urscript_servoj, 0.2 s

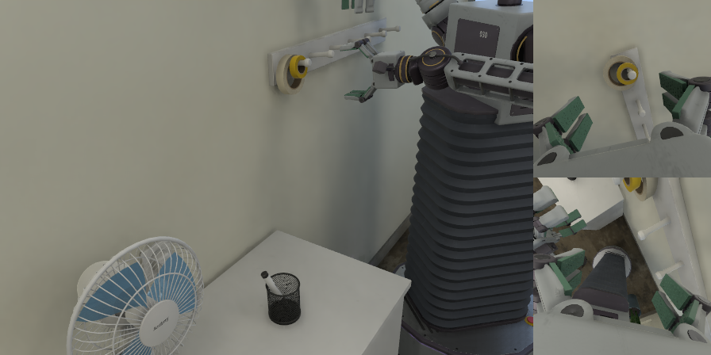R joints 147 20 -113 87 142 -95 59, 462 -19 647, 0 0 -100, 0 -100 0, 112. L joints 76 82 -75 139 38 -15 142, 530 121 515, 70 -71 -12, 9 -8 99, 112. Torso joints 392. Camera 859 1197 779, -8 -89 -45, -99 12 -7
servoj([2.5696, 0.3490, -1.9650, 1.5222, 2.4798, -1.6651, 1.0244]) # right
rq_move(0) # right
servoj([1.3344, 1.4250, -1.3038, 2.4275, 0.6712, -0.2627, 2.4848]) # left
rq_move(1) # left
set_torso([0.392])

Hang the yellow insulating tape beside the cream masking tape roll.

servoj([2.5695, 0.3481, -1.9650, 1.5216, 2.4795, -1.6653, 1.0244]) # right
servoj([1.3390, 1.4361, -1.3086, 2.4325, 0.6886, -0.2548, 2.4697]) # left
rq_move(0) # left
